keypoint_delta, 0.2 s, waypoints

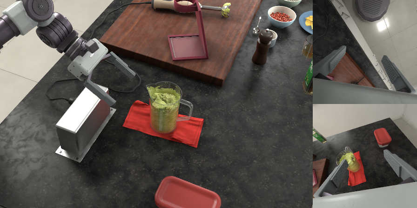R -78 783 766, 75 56 -35, -42 0 -91, 104. L -360 783 1265, 0 100 0, -36 0 93, 104. Camera 1025, 2 74 67, 100 -2 0

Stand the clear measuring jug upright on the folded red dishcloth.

done
